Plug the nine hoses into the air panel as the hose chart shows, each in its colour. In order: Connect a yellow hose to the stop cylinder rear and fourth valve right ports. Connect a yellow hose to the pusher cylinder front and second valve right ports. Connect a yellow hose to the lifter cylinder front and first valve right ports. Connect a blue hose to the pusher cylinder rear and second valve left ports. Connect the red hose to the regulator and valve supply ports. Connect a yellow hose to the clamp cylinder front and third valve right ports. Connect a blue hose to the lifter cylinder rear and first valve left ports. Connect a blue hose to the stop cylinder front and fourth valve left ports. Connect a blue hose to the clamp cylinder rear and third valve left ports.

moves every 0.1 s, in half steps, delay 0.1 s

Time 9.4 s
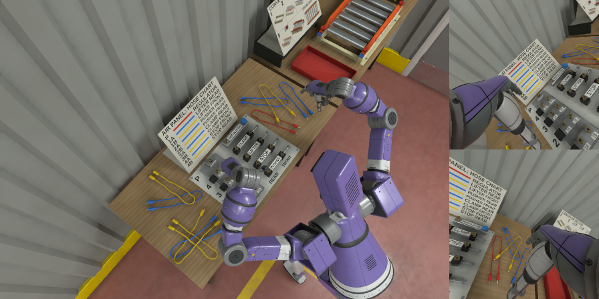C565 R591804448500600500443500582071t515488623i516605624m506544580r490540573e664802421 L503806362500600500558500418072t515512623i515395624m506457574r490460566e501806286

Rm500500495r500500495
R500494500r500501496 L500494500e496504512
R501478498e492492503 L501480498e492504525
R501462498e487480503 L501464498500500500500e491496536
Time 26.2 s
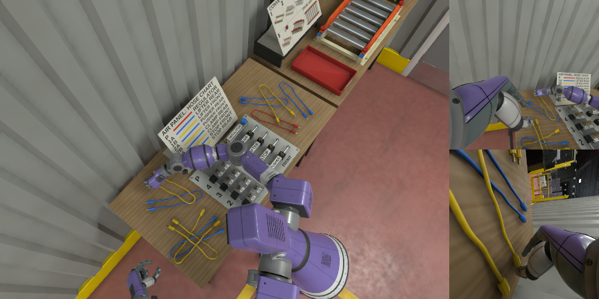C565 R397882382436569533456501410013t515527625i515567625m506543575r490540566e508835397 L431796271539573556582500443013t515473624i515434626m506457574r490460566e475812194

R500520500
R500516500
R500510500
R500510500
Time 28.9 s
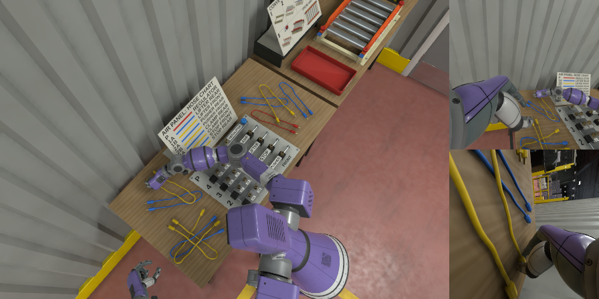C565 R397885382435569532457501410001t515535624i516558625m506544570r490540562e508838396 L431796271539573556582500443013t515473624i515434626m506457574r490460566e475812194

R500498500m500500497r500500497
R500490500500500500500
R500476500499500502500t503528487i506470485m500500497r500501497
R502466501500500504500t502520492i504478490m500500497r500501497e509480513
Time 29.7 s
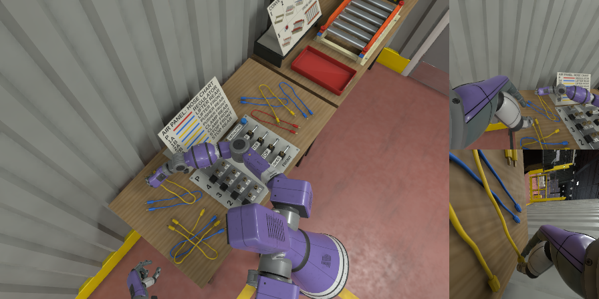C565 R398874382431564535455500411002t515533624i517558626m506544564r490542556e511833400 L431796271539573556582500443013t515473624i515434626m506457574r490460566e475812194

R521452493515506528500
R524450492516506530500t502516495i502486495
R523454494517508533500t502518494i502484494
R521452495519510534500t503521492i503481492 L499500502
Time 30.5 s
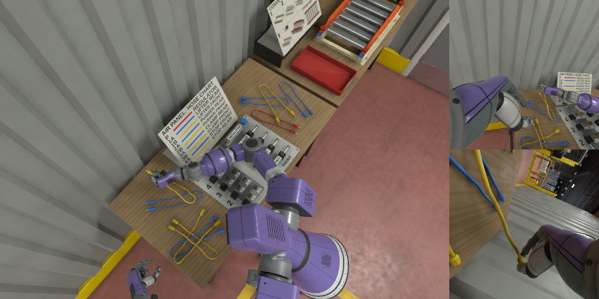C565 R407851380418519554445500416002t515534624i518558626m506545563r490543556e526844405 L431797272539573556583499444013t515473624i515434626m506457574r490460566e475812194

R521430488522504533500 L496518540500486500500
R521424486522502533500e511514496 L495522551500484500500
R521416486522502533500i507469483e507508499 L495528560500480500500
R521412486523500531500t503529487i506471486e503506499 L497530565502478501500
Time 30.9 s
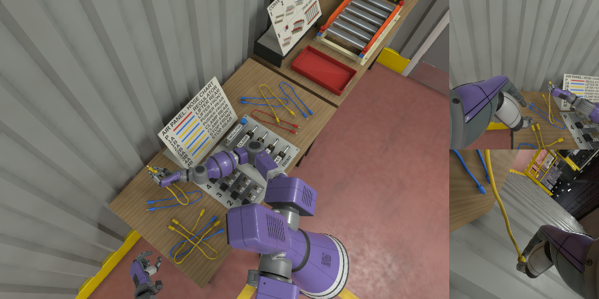C565 R411835377418491556443499418001t517535624i516558625m506545563r490543556e529849404 L430801281532573560588500453013t515473624i515434626m506457574r490460566e474813195

R521414486522500529500t502524490i505476489r500500499e499506497 L496534567502478501500
R518412486520500528500t501522491i504477490e496500498 L496538567500478500500
R517416488516500526500t501514495i503485494m500501499e493492501 L496546563500480500500
R514418489514500522500t500514495 L496552558500482500500
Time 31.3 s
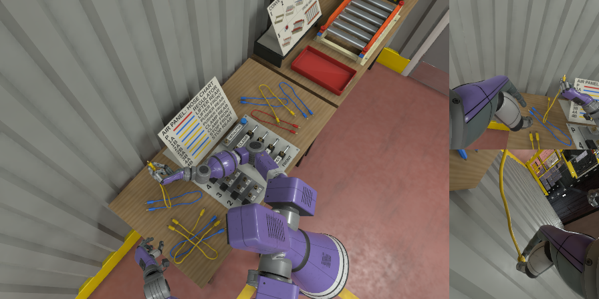C565 R416815374422467553443500418002t517535624i517558625m506545563r490543555e529850404 L429808295522573564595500467013t515473624i515434626m506457574r490460566e471814199

R513422491510500516500 L495558555500484500500
R512422490508500511500 L498564555500484500500
R511424492506500510500 L498572553500486500500
R511424492506500510500 L497574552499486502500
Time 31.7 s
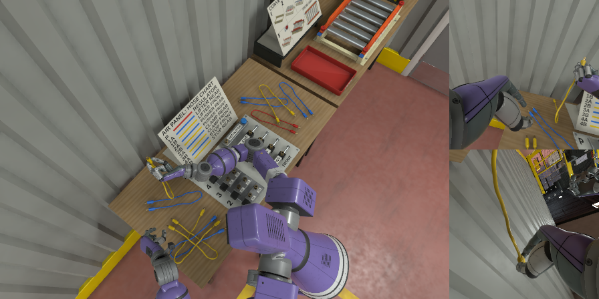C565 R419798372427455551443500418003t517534624i517558625m506546562r490543555e527845405 L428821307515573566598499479013t515473624i515434626m506457574r490460566e467818204

R511426492505500507500 L497574552499486502500e484528532
R511426492505500507500 L497574552502486501500e485530535
R510426494505498507500 L498574550502486501500
R510426494505498507500 L498574550500486500500
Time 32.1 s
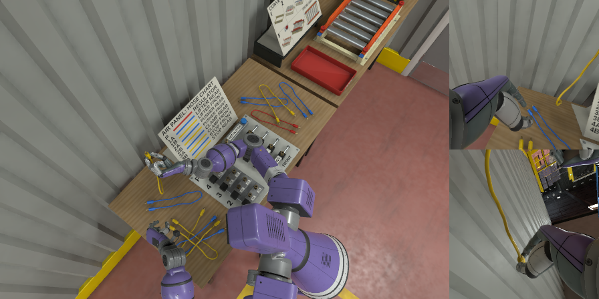C565 R421782370430448549443500418003t517534624i517558625m506546562r490543555e524837407 L427837318508573568599500488013t515473624i515434626m506457574r490460566e464824211

R510426494505500507500 L498572550500488500500
R510434494504500506500 L497568547500488500500
R508442493504500506500 L497558538500488500500
R507452495504500504500 L497546532499490502500e495522533
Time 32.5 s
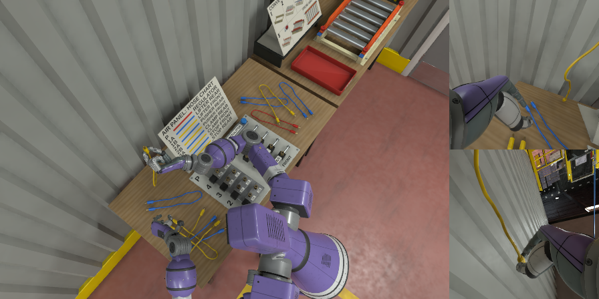C565 R423767369432443547444499417003t517534624i517558625m506546562r490543555e521828407 L426852329502573568600500497013t515473624i515434626m506457574r490460566e461833221

R504466496 L499532524499494502500
R504478497501500503500 L499522515500496500500
R501490498 L501512507
R500496500
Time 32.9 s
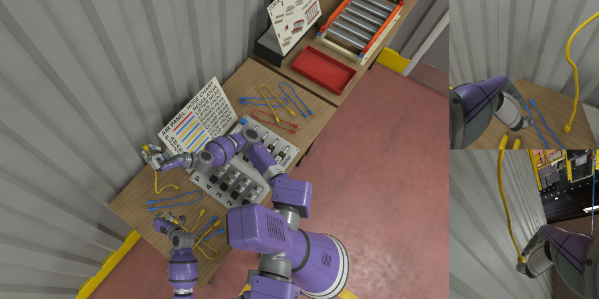C565 R424761368433441546443500418003t517534624i517558625m506546562r490543555e519824407 L426858333499573568600500501013t515473624i515434626m506457574r490460566e461837227

hold
hold
hold
hold
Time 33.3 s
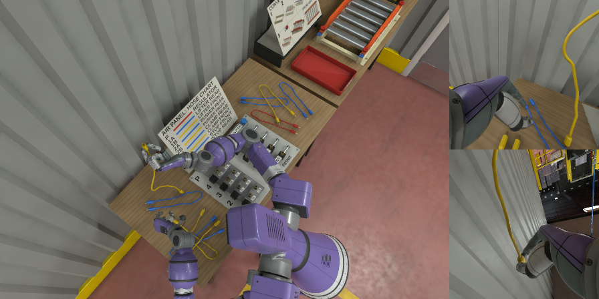C565 R424760368434441546443500417003t517534624i517558625m506546562r490543555e519824407 L426858333499573568600500501013t515473624i515434626m506457574r490460566e461838227

hold
hold
hold
hold
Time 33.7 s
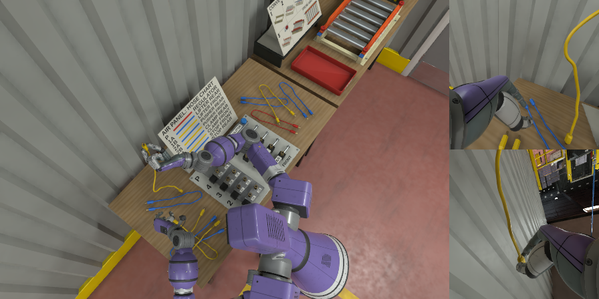C565 R424760368434441546443500418003t517534624i517558625m506546562r490543555e519824407 L426858333499573568600500501013t515473624i515434626m506457574r490460566e461838227

hold
hold
hold
hold
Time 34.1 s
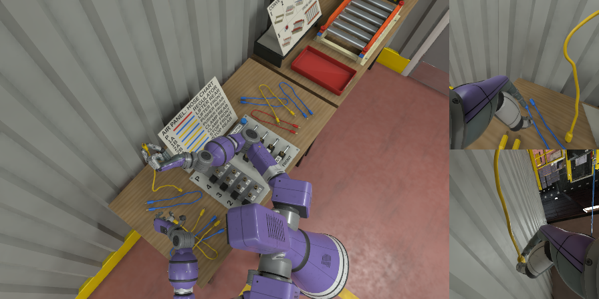C565 R424760368434441546443500418003t517534624i517558625m506546562r490543555e519824407 L426858333499573568600500501013t515473624i515434626m506457574r490460566e461838227

hold
hold
hold
hold
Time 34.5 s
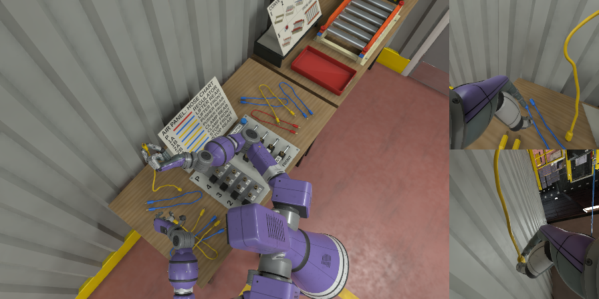C565 R424760368434441546443500418003t517534624i517558625m506546562r490543555e519824407 L426858333499573568600500501013t515473624i515434626m506457574r490460566e461838227

hold
hold
hold
L501506507501500498500t500503500i500497500
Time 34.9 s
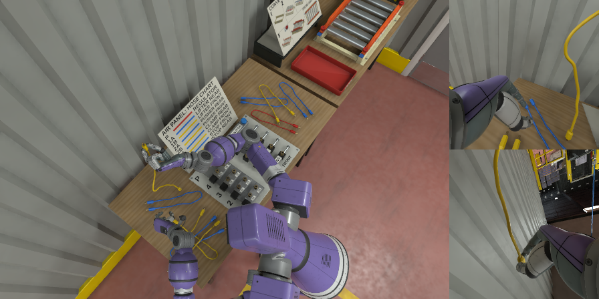C565 R424760368434441546443500418003t517534624i517558625m506546562r490543555e519824407 L426858333499573568600500501013t515473624i515434626m506457574r490460566e461838227

L505514516502500496500
L512526530503500495500
L515534541504500491500
L518540549507500490500
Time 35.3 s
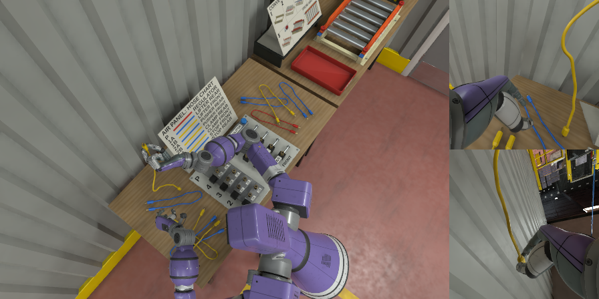C565 R424760368434441546443500418003t517534624i517558625m506546562r490543555e519824407 L427862338501572569600497501017t515476624i515431626m506457574r490460566e461840230

L521544553507500490500
L522548555507500490500e506528546
L520546554507500490500e507524544
L519542552507500490500
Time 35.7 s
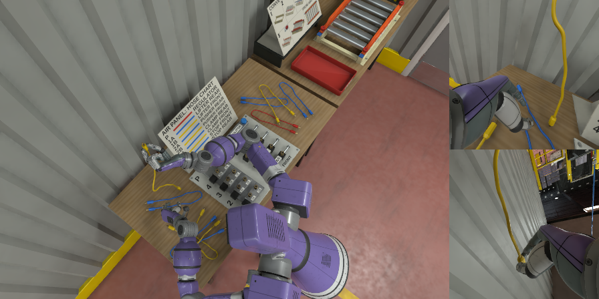C565 R424760368434441546443499418003t517534624i517558625m506546562r490543555e519824407 L432871349507568573599489501017t515476624i515431626m506457574r490460566e462846239

L516536548504500491500
L510526543503500495500
L506516538
L503510535501500498500
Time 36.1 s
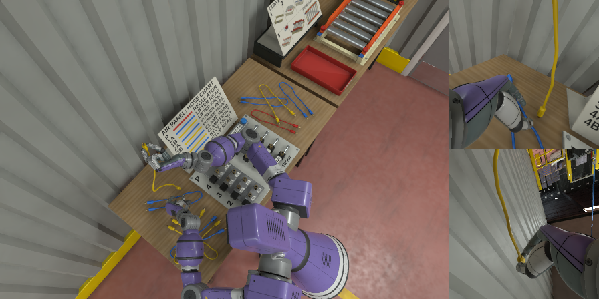C565 R424760368434441546443499418003t517534624i517558625m506546562r490543555e519824407 L435878359511566574599484500017t515476624i515431626m506457574r490460566e464851248

L504508533
L501506530e501498530
L500506527e501496525
L499504520e502498519
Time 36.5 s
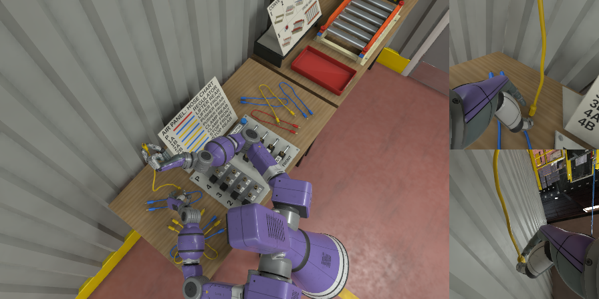C565 R424760368434441546443499418003t517534624i517558625m506546562r490543555e519824407 L435880366511566575599483500017t515476624i515431626m506457574r490460566e465852255

L502502514e503500513
Le502500505
hold
hold
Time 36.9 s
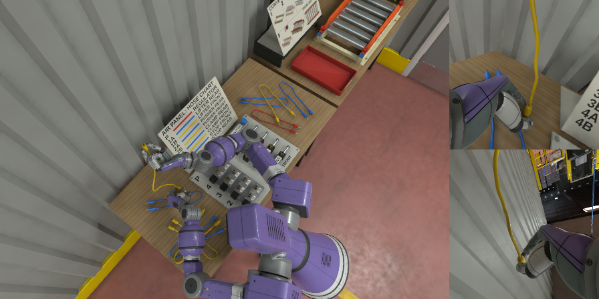C565 R424760368434441546443499418003t517534624i517558625m506546562r490543555e519824407 L435880368511566575599483500017t515476624i515431626m506457574r490460566e465851258

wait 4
L495502506504498504500t500494500i500505500
L492502512507498508500
L496502509i500505500
L498500504t500495500i500506500
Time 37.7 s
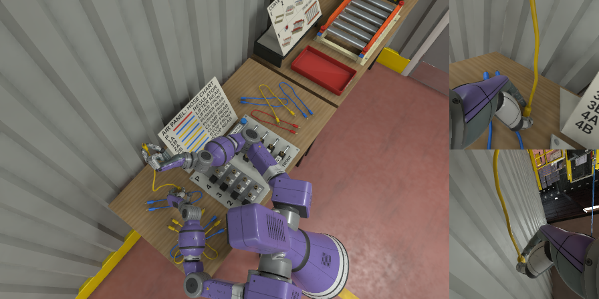C565 R424760368434441546443500418003t517534624i517558625m506546562r490543555e519824407 L434880369509564576599486500012t515472624i516434626m506457574r490460566e466853258

L500500500502500501500i500506500
L500500500t499496500i500506500
Ri502486495m500499501 Lt500496500i501506500
Lt500496499i501505499r500500499
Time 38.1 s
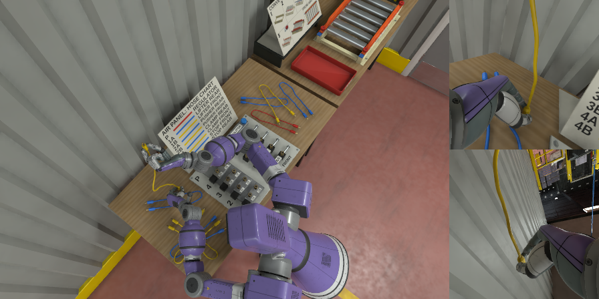C565 R424760368434441546443500418003t517534624i517558625m506546562r490543555e519824407 L434880370508563577599487500005t515468625i516440626m506457574r490460566e466853258

Lt501486495i502514494m500500498r500500497
Lt503476490i504523489m500500497
Lt503473489i505525488r500500497
Lm500500497r500500497
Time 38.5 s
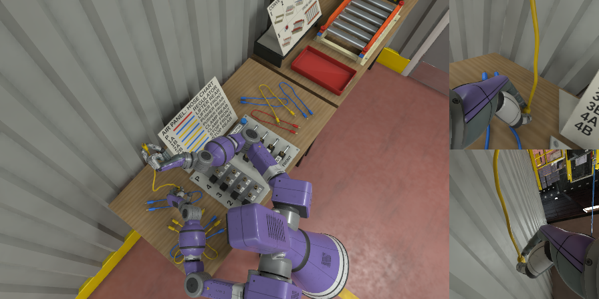C565 R424760368434441546443500418002t516534624i517558625m506545563r490543555e519824407 L434880370508563577599487500002t515467624i516442625m506456572r490460564e466853258

Lm500500497r500500497
Lm500500497r500500497
Lm500500497r500500497
R500502500499500497500 L500496500500500504500
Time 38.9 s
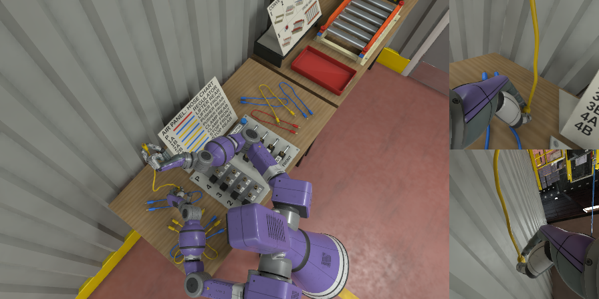C565 R424760368434441546443500418002t516534624i517558625m506545563r490543555e519824407 L434880370508563577599487500002t515466624i516443625m506456569r490460560e466853258

R500502500497500496500 L500492500501500507500m500500497r500499497
R502504501496500494500 L500486500499500511500
R503508499494500490500 L501476498501500512500m500500497
R504512500490500484500 L503466499500500513500m500500497r500499499
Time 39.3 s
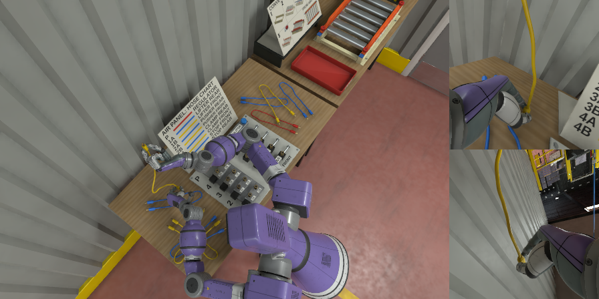C565 R424761368431444547443500418002t516534624i517558625m506545563r490543555e520823407 L434878370504564577600493500002t515466624i516443625m506456566r490459557e466853258

R505514498486500479500 L501458498501502512500e488482496
R510516498481500475500t500517494i501484494 L501454498500504509500e485474495
R514518498480502472500t500515495i501485495 L501456494500506504500m500499499r500499499
R519516498479502470500t501517494i502484494 L500458491499510502500
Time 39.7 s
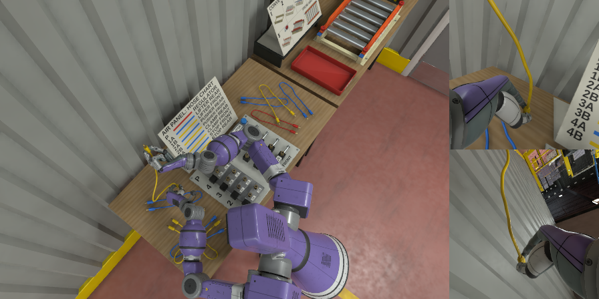C565 R425765368424461553443499418002t516534624i516558625m506545563r490543555e521819408 L434869369501563577600500498002t515466624i516443625m506456563r490458556e464850257

R521516497477504469500t502520493i504480492 L499462488498514499500
R524516496477504469500t502523491i504477490 L501466489498516499500
R525516495477504469500t503526489i504473487 L500468487499516502500
R525514495477504469500t503529487i503470485 L500472487499516502500
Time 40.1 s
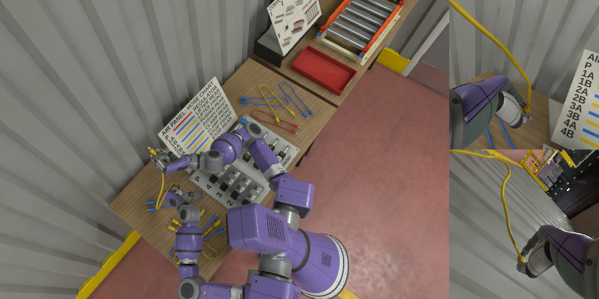C565 R430770368420488559441499419002t516535624i518558626m506545563r490543555e521813409 L435862367509564576599500489002t515466624i516443625m506455563r490457556e461845254

R524514496476504468500t504532484i505468482e496466496 L498470486498516499500e486466478
R525514499476504468500 L500470487498518499500
R525514499476504468500 L500470487497518501500
R524514496476504468500t503531485 L500470487497516501500
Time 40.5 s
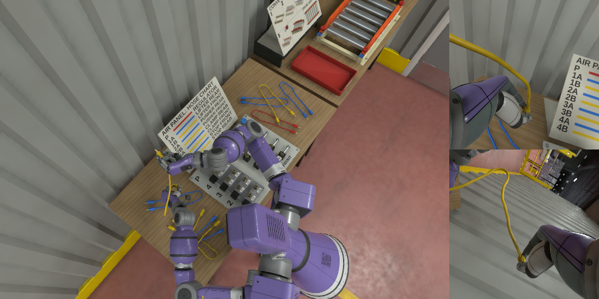C565 R435774367422516561439499421001t516535623i516558625m506545563r490543555e520807408 L435855364518565574597501476002t515466624i516443625m506455563r490457556e459839249

R524514496475506470500 L498470486498516499500
R523516498475506470500t502528487i506471485 L499470488500518500500
R522514500475504470500t502525489i505474488 L499470488499516502500
R522514500475504470500t501517494i504481493m500501499 L502470487497516501500
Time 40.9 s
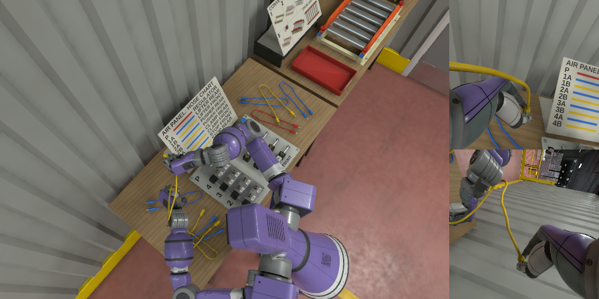C565 R441779367431543558436499423001t516535623i516558625m506545563r490543555e519802406 L435849361526566571594501465002t515466624i516443625m506455563r490457556e457833245

R523516498475504470500t500513495i503485494 L500468487498518499500
R522516500475504470500 L500470487498518499500
R521516499475504470500 L500472487497516501500e496472489
R521518499474506472500 L502472487497516501500
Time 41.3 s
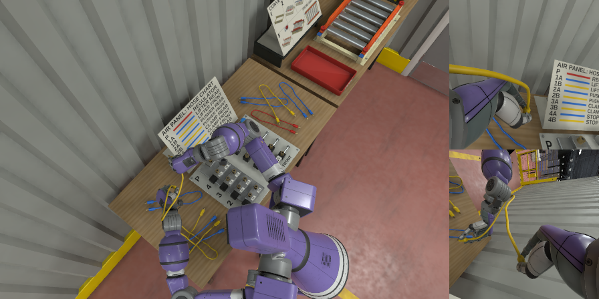C565 R446783366444567549433499425003t516534623i517558625m506546562r490543555e517800405 L436843358534567566589500454002t515466624i516443625m506455563r490457556e456828243

R522518500472506471500 L499470488499516502500
R521518502472504471500m500499501 L500470487499518502500
R521518502474504472500 L500470487497516501500
R521518502474504472500 L500468487498516499500
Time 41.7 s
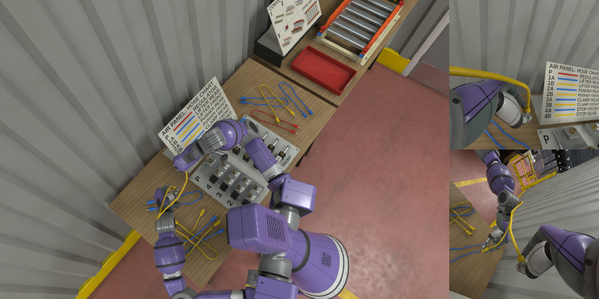C565 R451787365462585535431499428002t516534623i517558625m506545562r490543555e516800404 L436837356541568561582501443002t515466624i516443625m506455563r490457556e456824242

R521518502472504471500 L501472489498518499500
R521520502471504472500e506506505 L501470489499518502500
R521520502471504472500 L499470488499516502500
R521520502473504473500 L500470487499516502500
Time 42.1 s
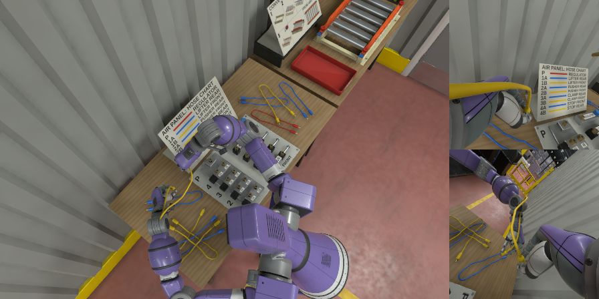C565 R457792365481597517428499430002t516534623i517558625m506545563r490543555e517801405 L436830353548569554575501434002t515466624i516443625m506455563r490457556e455822242

R520520501473504473500 L502470487497516501500
R520522501471504472500 L501472489497516501500
R521522502471504472500 L501470489499518502500t504474489
R522522504471504472500 L502470487499518502500
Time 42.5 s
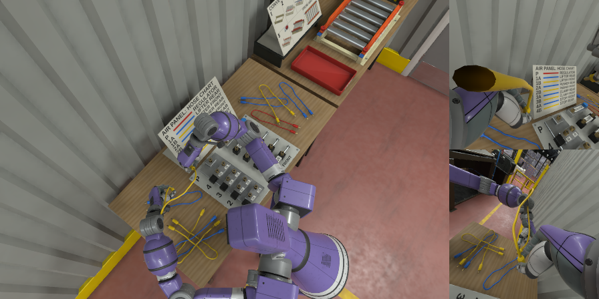C565 R462796364501600497426499433002t516534623i517558625m506545563r490543555e518804406 L437824350553570548567500425002t515466624i516443625m506455563r490457556e455819244

R521522503471504472500 L502470487498516499500
R521524502470504474500 L502470487497516501500
R521524502470506474500 L499470488499516502500
R521524502470504474500 L501472489499516502500
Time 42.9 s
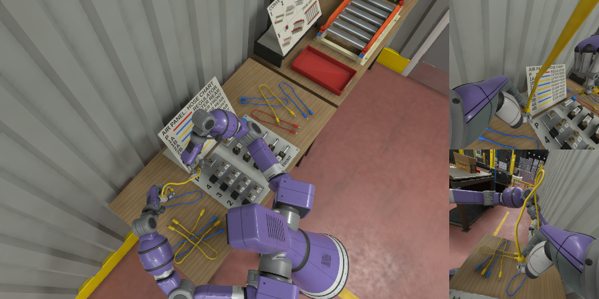C565 R467801364520595476424499435002t516534623i517558625m506545563r490543555e520810408 L437818347558571540557500418002t516466624i516443625m506455563r490457556e455816247

R521524502470504474500 L501472489499518502500
R521522502471504477500 L501472489499516502500
R521522502473504478500e533524514 L503474490497514501500
R520520501475504479500 L501476489497514501500
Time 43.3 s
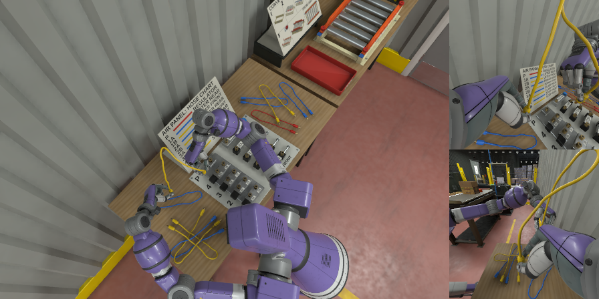C565 R473805363534583456422499438002t516534623i517558625m506545563r490543555e525817411 L437812344561572533547501412002t516466624i516443625m506455563r490457556e455813251

R515516501481502484500 L502480492500512500500
R509512500487502489500 L500488496500508500500
R506508501490500493500 L499492497
L501494498500502500500
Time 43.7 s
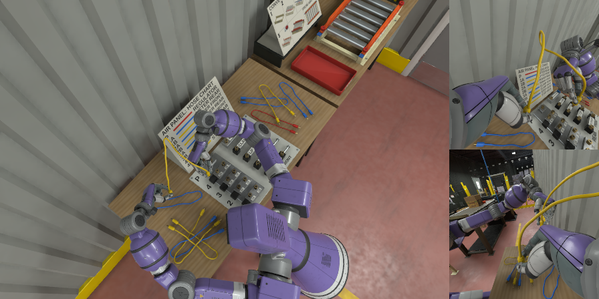C565 R476808363542572445420500439002t516534623i517558625m506545563r490543555e531820413 L438809343563572528540500408002t516466624i516442625m506455563r490457556e456809254

R500500500498500499500
hold
hold
hold
hold
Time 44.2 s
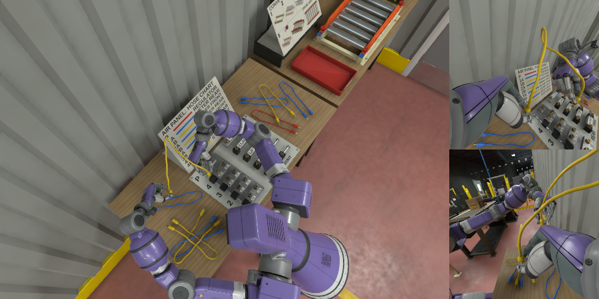C565 R476808363543571444421500439002t516534623i517558625m506545563r490543555e531821413 L438808343563572528540500408002t516466624i516442625m506455563r490457556e456809254

hold
hold
hold
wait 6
B499499497
